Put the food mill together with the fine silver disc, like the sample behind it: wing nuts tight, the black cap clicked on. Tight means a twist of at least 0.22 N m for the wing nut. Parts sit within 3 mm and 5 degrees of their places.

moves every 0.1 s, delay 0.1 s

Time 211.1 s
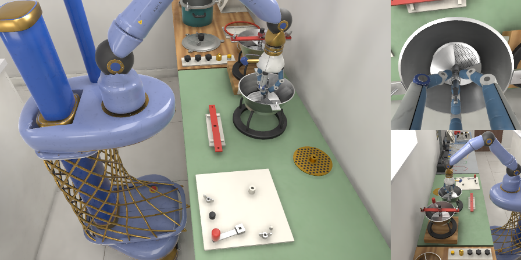C544 R562650456499600500552501585020t500482646i515508646m483510646e495542449

Rt500486500i512508500m489506500
Rm493504500
hold
Ri502501500
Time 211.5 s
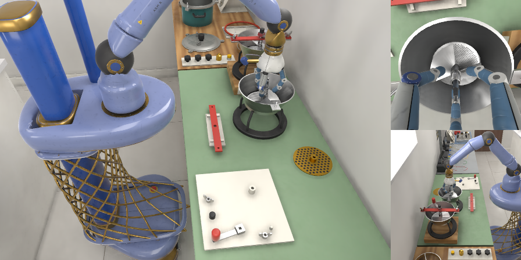C544 R562650456499600500552501585049t500468646i527516647m472516646e495542449

hold
hold
R500493500
R500483500
R500473499
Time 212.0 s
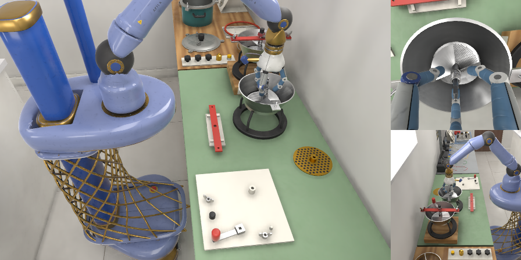C544 R562648456499600500552501585050t500467646i529517647m471517646e495541449

R499466499
R493463496500502497500
R482465492501507493500
R467475485504513484500
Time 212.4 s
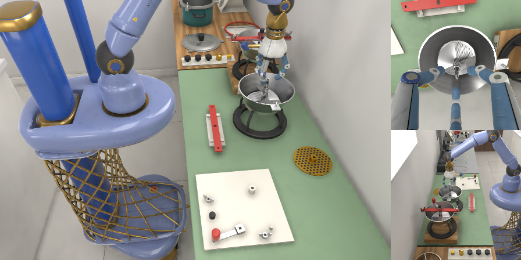C544 R561634455502600500554499584050t500467646i529517647m471517646e488536448

R453491479507518475500
R445507476508522475500
R444520478509525482500
R450531483509526496500
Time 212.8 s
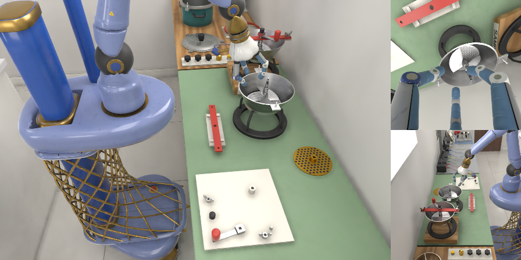C544 R542632447535594503570471565051t500467646i529517647m471517646e460522441

R456539488508527510500
R464546494507526518500
R472552499505525520500
R479553504503522519500
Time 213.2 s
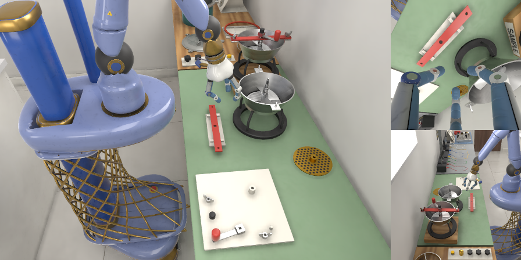C544 R524649443524597502593477530051t500467646i529517647m471517646e458521440

R486552508501518518500
R492544509500513514500
R496532506500508508500
R498517502
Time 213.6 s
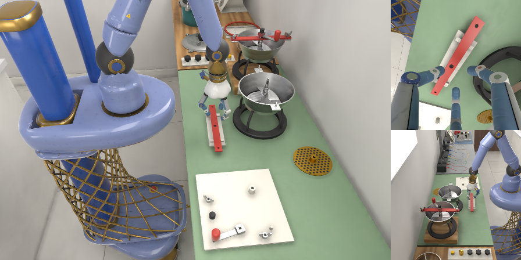C544 R518669446501600499600499506051t500467646i529517647m471517646e480531448

R499506500
R500501500
hold
hold
R500501499
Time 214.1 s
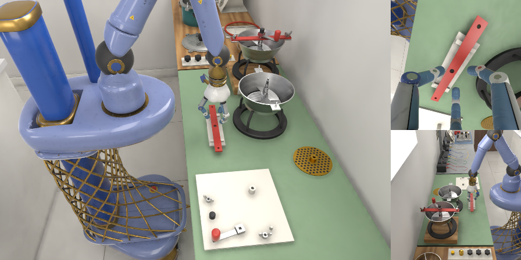C544 R517672446500600500600500504051t500467646i529517647m471517646e485534448

R501507496
R502514493500499500500
R502518493
R501519496500499500500
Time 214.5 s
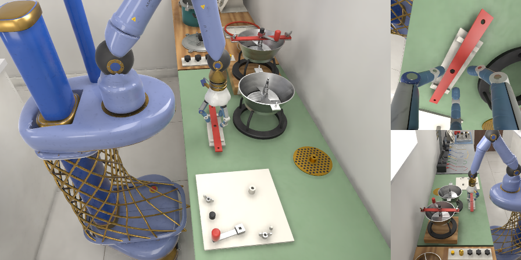C544 R518676444500600500600500505051t500467646i529517647m471517646e488536447

R501518498
R501515499
R500509500500500500500
hold
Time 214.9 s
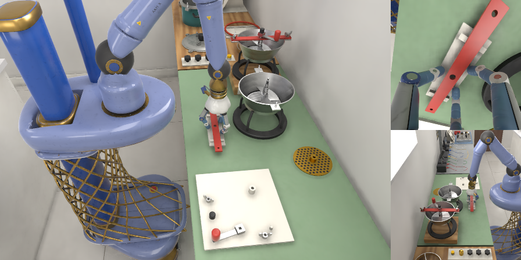C544 R518683443500600500600500506050t500467646i529517647m471517646e495541446

hold
Rt500509501
Rt500507503
hold
hold
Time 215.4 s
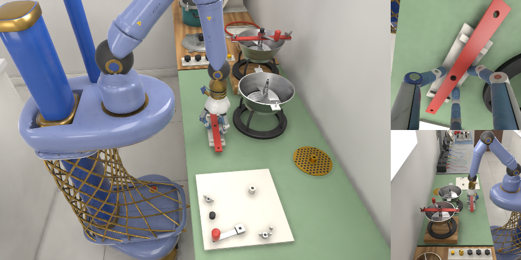C544 R517683443499600500600501506047t500472647i529517646m471517646e495541446

hold
hold
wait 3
R502502500
R502500500
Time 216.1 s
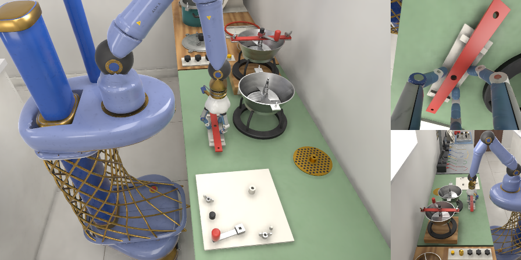C544 R517683443499600500600501506047t500473649i529517646m471517646e495541446

R501493500
R500483501t500502500
R499469505t500502500
R501457509
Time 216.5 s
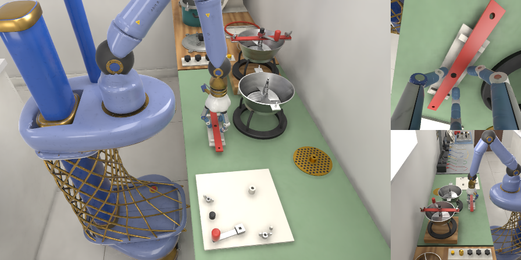C544 R518680444500600500600500506046t500474649i529517646m471517646e492539446

R504447512
R508441514500499501500
R515440514
R524441514
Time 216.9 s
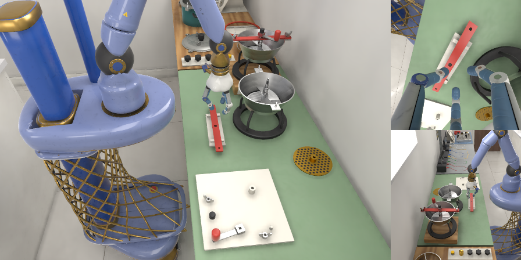C544 R521655449500600500600500507045t500476649i529517646m471517646e470526448

R534447513500500501500
R543453512500499501500
R551463510
R557473509e531515514
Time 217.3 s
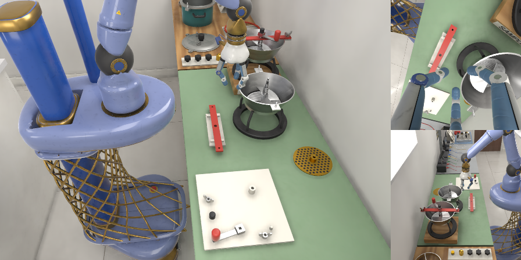C544 R533636453500600500600500507045t500476649i529517646m471517646e468525447

R560486507
R556498506500499500500
R539509503
R521515501
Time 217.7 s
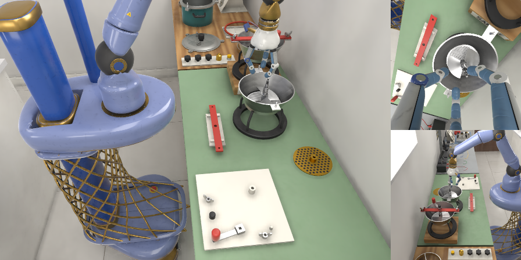C544 R557630456498600500600502508045t500476649i529517646m471517646e483533453

R508511500
hold
R500501500
hold
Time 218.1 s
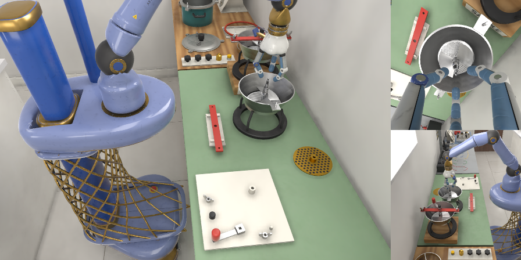C544 R563634456498600500600502508045t500476649i529517646m471517646e488537454

hold
hold
hold
R497489499t500493497i498499500m502499500
R491480497500500497500t500491497i500499500m501500500
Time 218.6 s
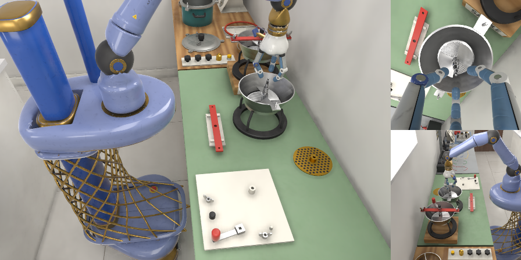C544 R562634456499600500600501508045t500475649i529517646m471517646e488537454

R472483491502500488500t500492498i501500500
R452494484504501478500i501500500m499500500
R440508480504501473500
R439520481503501474500
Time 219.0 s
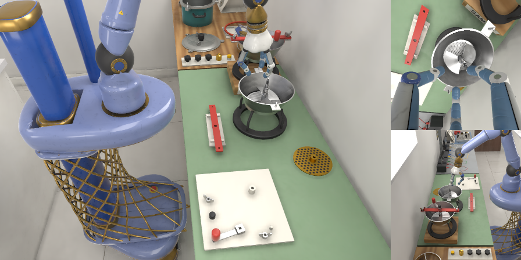C544 R546629451526596503596473507050t500467646i529516646m471516646e462523444

R444533484501500490500
R452541486499500508500
R464550488497501517500
R472556490497501519500
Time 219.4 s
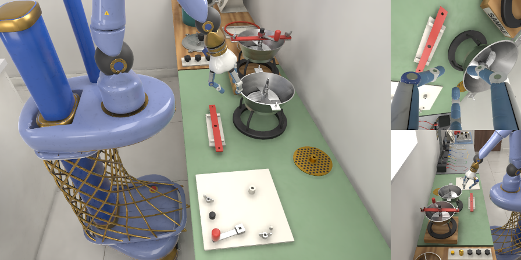C544 R527643446530595504595470507050t500467646i529516646m471516646e453520440

R481559493497501519500
R490556495498500518500
R496544498499500513500
R498531499499500507500
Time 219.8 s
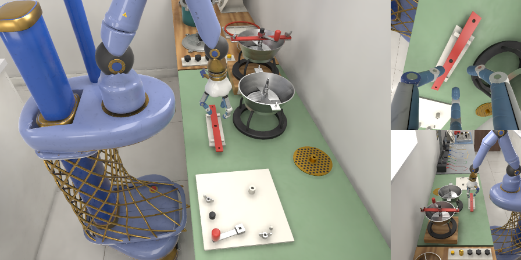C544 R519666443504600500600496507050t500467646i529516646m471516646e477529446

R499515500
R499505500500500501500
hold
R500499500
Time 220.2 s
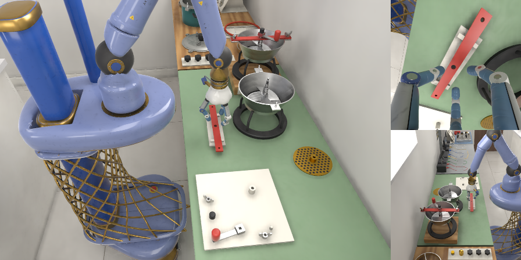C544 R518672443500600500600500506050t500467646i529516646m471516646e486534448

hold
hold
hold
R500508500
R500515501
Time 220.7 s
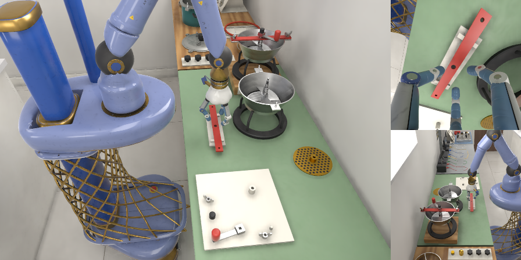C544 R518672443500600500600500506050t500467646i529516646m471516646e486534448

R500518501
R500518501500500499500
R500516500
R500514500
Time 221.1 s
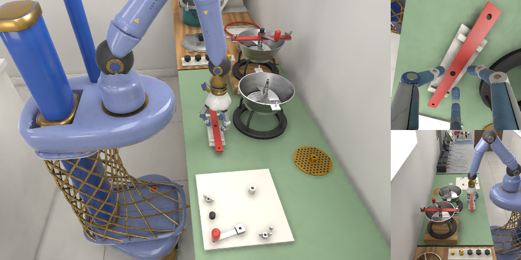C544 R518680444500600500600500506050t500467646i529516646m471516646e492539447

R500508500
hold
hold
Rt500510500
Rt500509502
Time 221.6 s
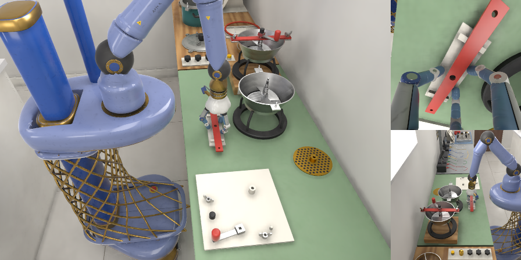C544 R518683444500600500600500506050t500467646i529516646m471516646e495541446

Rt500515498
Rt500516497
Rt500517496
Rt500515496
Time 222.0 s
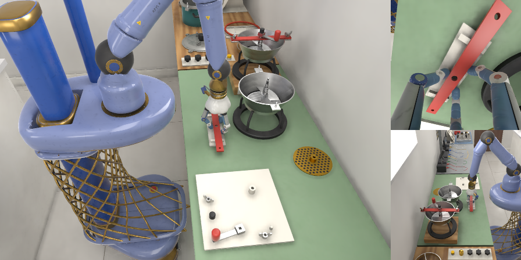C544 R518683444500600500600500506043t500480647i529518647m471519647e495541446

Rt500516495
Rt500516494
Rm501494500
Ri499493500
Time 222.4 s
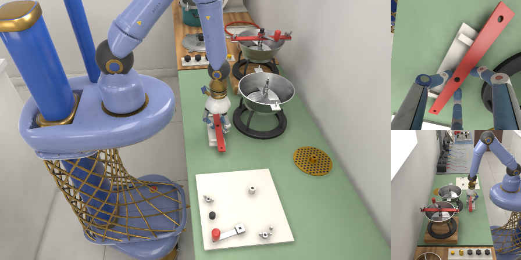C544 R518683444501600500600499506043t500485647i529522647m471522647e495541446

Rt500512495
hold
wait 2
R500498500
R500491500
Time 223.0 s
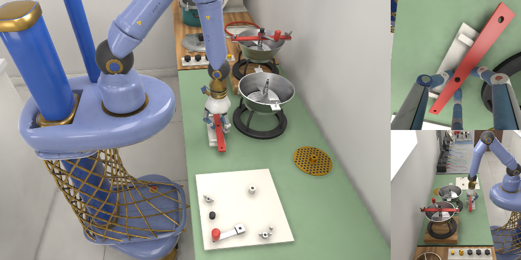C544 R518683444501600500600499506043t500485647i529523647m471523647e495541446

R500481501
R499469505
R500458509
R503447512500499501500
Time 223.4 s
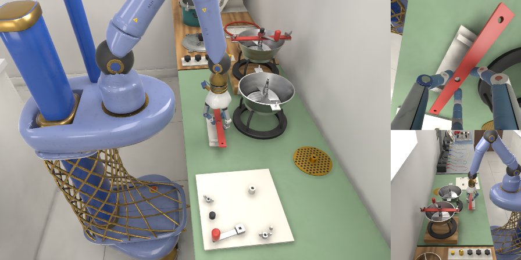C544 R518675444501600500600499506043t500486647i529523647m471523647e488536448

R508441513
R515439514
R523441514
R533448513
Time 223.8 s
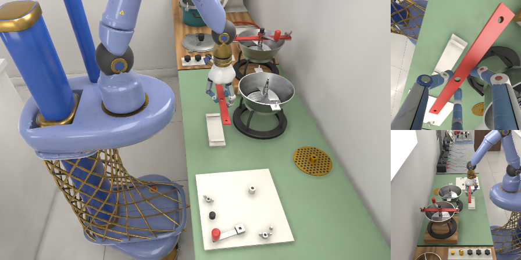C544 R522652449501600500600499507043t500486647i529523647m471523647e469526449

R543453512500499501500
R551463510
R557472509
R559486507
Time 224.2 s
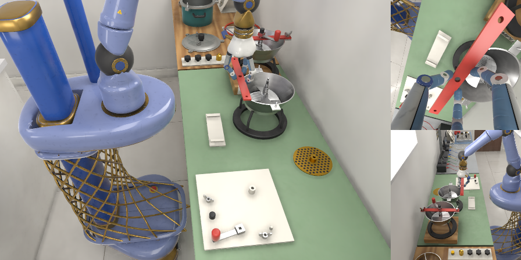C544 R539632454500600500600500508043t500486647i529523647m471523647e470526449

R556498505
R539509503e532522511
R520515501
R507511500
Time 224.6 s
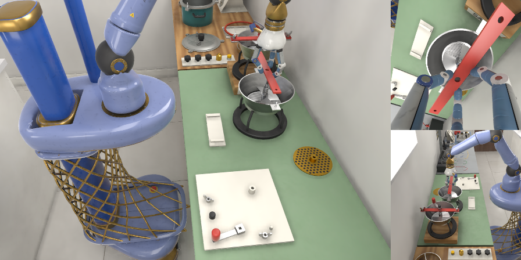C544 R561630456498600500600502508043t500486647i529523647m471523647e486535454

hold
hold
hold
R500500500
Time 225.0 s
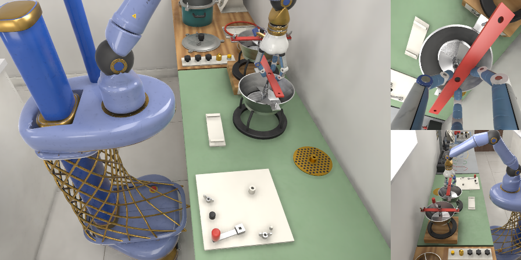C544 R562633456499600500600501508043t500486647i529523647m471523647e487537455

hold
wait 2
R499500500500499500500
R498502500
R497504499500499500500
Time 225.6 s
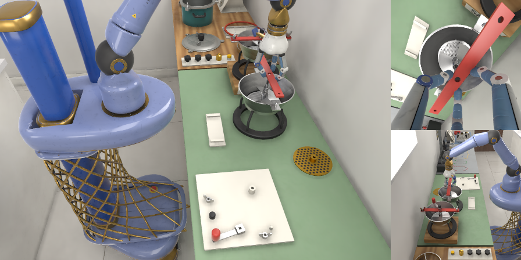C544 R562634456500600500600500509043t500486647i529523647m471523647e487537455

R497505499
R498504499501499501500
R499504500
R500505499500500500500
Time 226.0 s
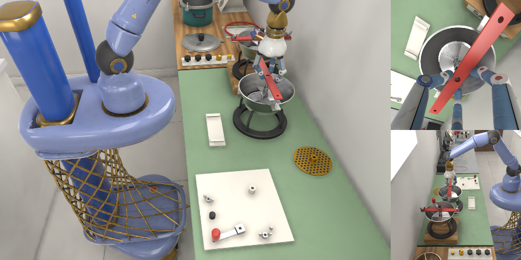C544 R561636456499600501600501510043t500486647i529523647m471523647e488537455

R500505500
R500505500
R500505500
R499505499
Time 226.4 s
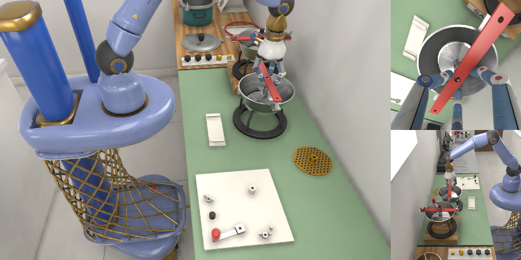C544 R561638456499600500600501510043t500486647i529523647m471523647e488538455

R499505500
R500505500
R500505500
R500505500
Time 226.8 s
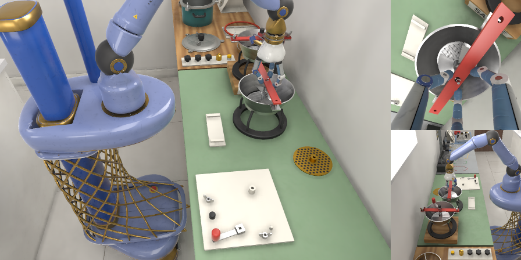C544 R561641456499600500600501510043t500486647i529523647m471523647e489538455

R500505500
R500499500
hold
hold
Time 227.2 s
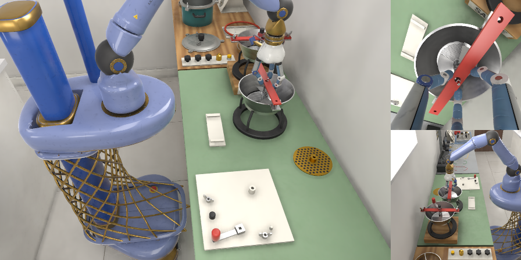C544 R561641456499600500600501510043t500486647i529523647m471523647e490538455

hold
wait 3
R499500499500501500500
R499500499500502500500
hold
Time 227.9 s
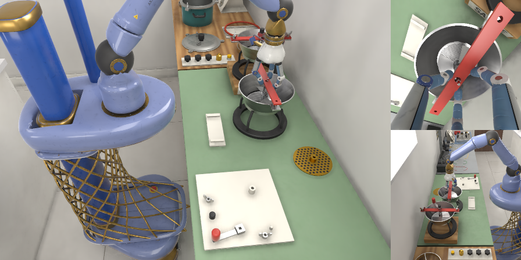C544 R561641456499600500600501508043t500486647i529523647m471523647e489538455

R500500499
R501500499
hold
R500501501
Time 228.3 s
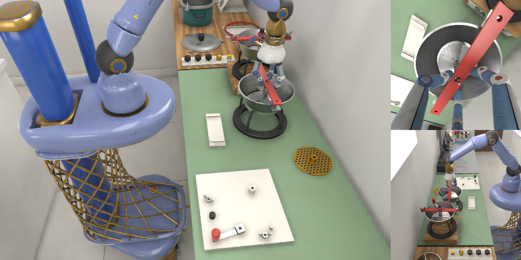C544 R561641456499600500600501508043t500486647i529522647m471523647e490539455

R500501502
hold
R499500501
R498500500
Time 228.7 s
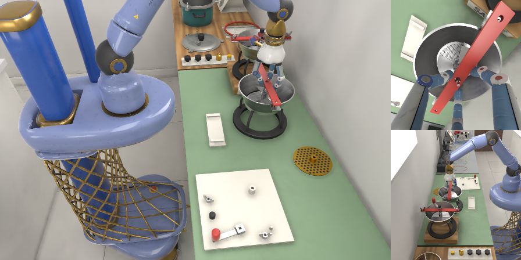C544 R561642456499600500600501508043t500486647i529523647m471524647e490539455

R498500499
hold
R499500498
R500501499
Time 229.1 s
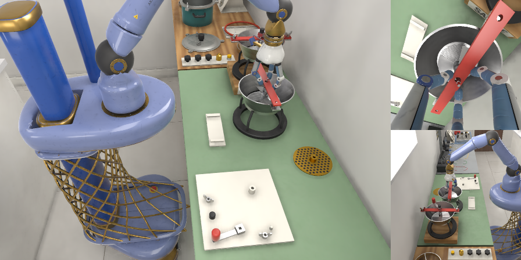C544 R561642456499600501600501508043t500486647i529522647m471524647e490538455

R501502500
R501503500
R500504500
R500504501
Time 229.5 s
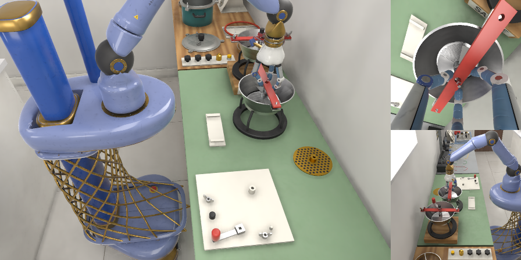C544 R561643456499600501600501508043t500486647i529522647m471524647e490539455

R500505501
R500500500
hold
hold
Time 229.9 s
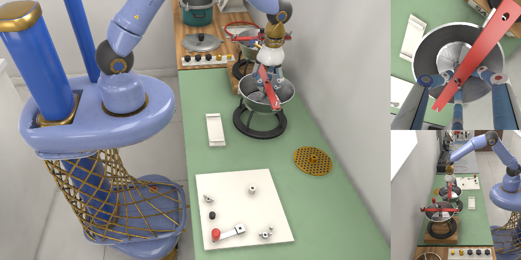C544 R561643456499600500600501508042t500486647i529522647m471524647e490539455

hold
R500499500
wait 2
R498499500
R496499501500501500500
R494500501
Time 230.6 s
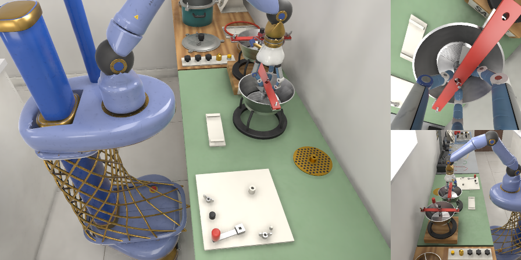C544 R561643456499600500600501508042t500486647i529522648m471524647e490539455

R494500501
R496500500501501500500
R498501499
R499501500
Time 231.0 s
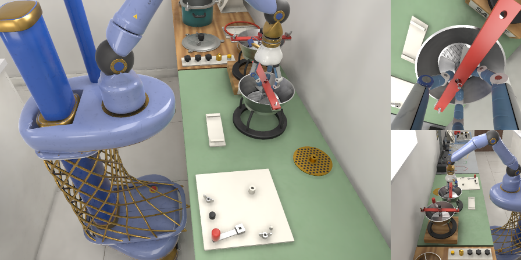C544 R559643456500600501600500507042t500488647i530521648m471527647e489538455

R500501501
R499501502
R498501503
hold
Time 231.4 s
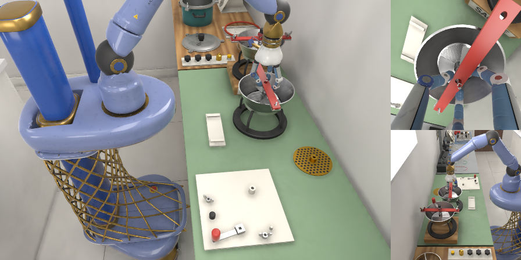C544 R560643456500600500600500507043t500488647i530522648m471527647e489538455

R497501503
R496501502
R500499500500500500500
hold
hold
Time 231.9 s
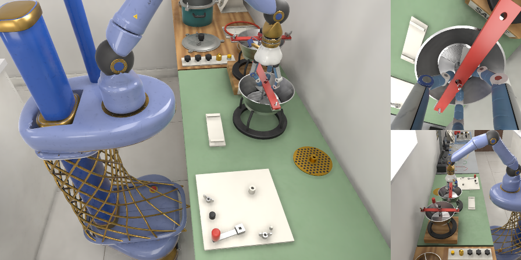C544 R560643456500600500600500507043t500488647i529522648m471527647e489538456

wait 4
R502501500500502500500
R504502500500503500500
R505502499501504500500
R504502498501504500500
